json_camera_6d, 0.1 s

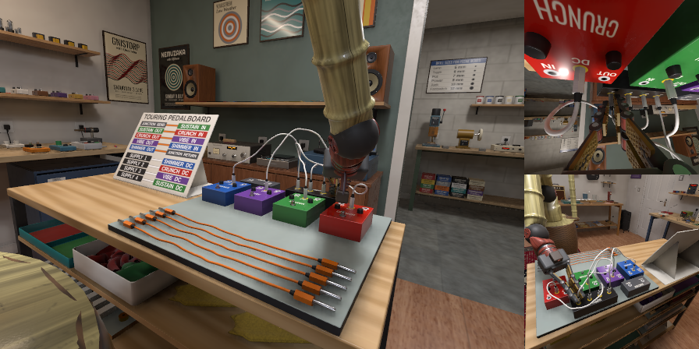R 207 30 721, 17 35 92, -97 -8 21, 9. Camera 253, 4 -98 -20
{"arm": {"position": [0.207, 0.030, 0.721], "rotation": [-0.148, 0.932, -0.330, -0.975, -0.080, 0.209], "gripper": 0.009}}

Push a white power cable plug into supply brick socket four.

{"arm": {"position": [0.206, 0.030, 0.719], "rotation": [-0.150, 0.929, -0.338, -0.975, -0.081, 0.208], "gripper": 0.024}}
